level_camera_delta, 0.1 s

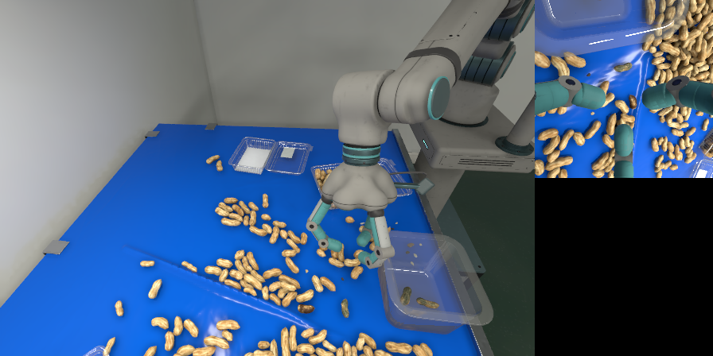R 144 449 280, 0 92 -39, -69 -28 -66, 43, tips 0 -31 161, 27 16 161, -27 15 161. Camera 1384, -3 67 75, 100 5 0

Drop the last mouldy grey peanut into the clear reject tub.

R485546488498498501501t500500500i500500500m499500500
